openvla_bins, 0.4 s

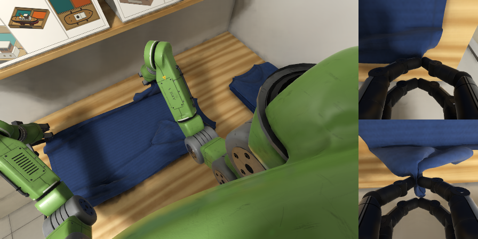R -125 -185 750, -26 1 97, -86 45 -24, 0, tips 18 -10 144, 18 6 143, -18 5 142, -18 -5 142. L -538 64 680, -21 11 97, -86 45 -23, 0, tips 18 9 145, 18 -3 142, -18 -5 143, -18 5 142. Base. Camera 1509, 0 -46 -89

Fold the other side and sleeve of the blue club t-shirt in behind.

150 149 89 128 128 128 0 128 128 128 128 128 128 128 128 128 128 128 128 141 142 105 128 128 128 0 128 128 128 128 128 128 128 128 128 128 128 128 128 128 128
